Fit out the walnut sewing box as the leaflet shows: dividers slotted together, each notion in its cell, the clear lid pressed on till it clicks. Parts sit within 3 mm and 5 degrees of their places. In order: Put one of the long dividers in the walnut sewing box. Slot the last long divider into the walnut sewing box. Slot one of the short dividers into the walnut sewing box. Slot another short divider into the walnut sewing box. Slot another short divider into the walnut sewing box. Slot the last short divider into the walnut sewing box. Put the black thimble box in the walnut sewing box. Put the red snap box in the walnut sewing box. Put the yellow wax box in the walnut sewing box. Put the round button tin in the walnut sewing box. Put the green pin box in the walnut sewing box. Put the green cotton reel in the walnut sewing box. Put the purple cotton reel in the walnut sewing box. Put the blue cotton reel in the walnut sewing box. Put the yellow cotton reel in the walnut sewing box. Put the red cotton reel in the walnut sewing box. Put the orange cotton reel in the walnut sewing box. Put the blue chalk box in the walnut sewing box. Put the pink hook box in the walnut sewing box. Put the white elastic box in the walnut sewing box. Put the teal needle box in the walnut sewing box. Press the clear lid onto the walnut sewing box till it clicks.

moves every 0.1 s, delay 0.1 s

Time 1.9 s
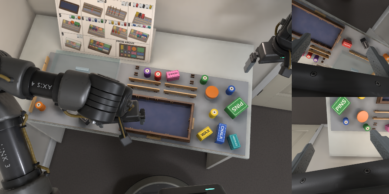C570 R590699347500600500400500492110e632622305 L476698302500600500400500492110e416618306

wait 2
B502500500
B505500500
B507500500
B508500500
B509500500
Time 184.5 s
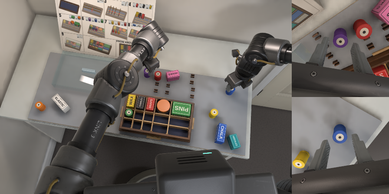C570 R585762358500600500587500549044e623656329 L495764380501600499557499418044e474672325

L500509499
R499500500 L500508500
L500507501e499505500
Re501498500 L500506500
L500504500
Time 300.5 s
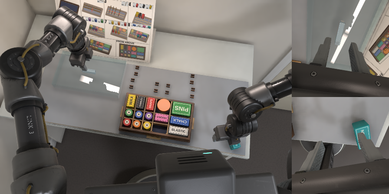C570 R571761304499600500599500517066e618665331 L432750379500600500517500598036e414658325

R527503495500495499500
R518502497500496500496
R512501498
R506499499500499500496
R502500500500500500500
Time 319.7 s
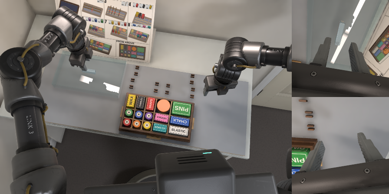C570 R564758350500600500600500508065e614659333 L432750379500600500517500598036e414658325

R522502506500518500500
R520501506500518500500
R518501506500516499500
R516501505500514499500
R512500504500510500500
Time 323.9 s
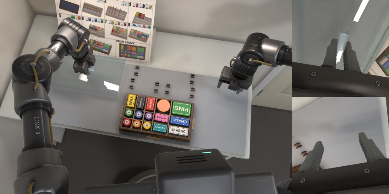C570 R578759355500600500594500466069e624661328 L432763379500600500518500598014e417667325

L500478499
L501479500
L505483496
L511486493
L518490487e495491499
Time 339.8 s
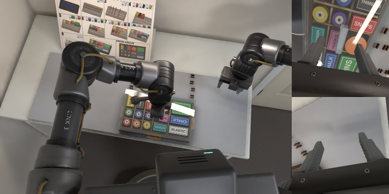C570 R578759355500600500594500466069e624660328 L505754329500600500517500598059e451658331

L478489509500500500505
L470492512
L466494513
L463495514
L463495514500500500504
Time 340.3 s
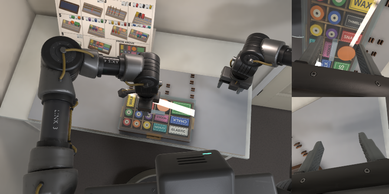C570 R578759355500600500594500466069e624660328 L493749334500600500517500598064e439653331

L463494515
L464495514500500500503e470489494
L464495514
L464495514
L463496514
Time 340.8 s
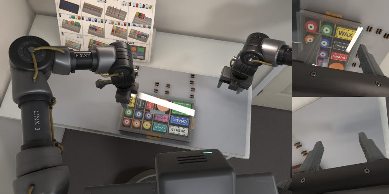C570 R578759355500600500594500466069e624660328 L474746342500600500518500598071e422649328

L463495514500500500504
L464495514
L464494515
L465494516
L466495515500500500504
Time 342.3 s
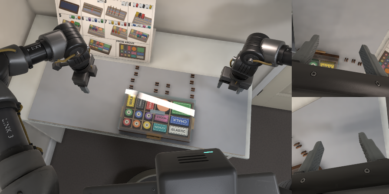C570 R578759355500600500594500466069e624659328 L439741356500600500518500598079e400644319

hold
hold
L501500500
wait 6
L499500500
hold
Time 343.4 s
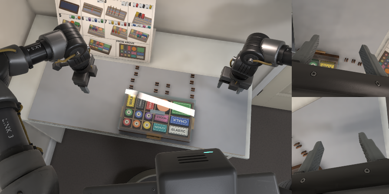C570 R578759355500600500594500466069e624659328 L439742356500600500518500598079e400644319

done
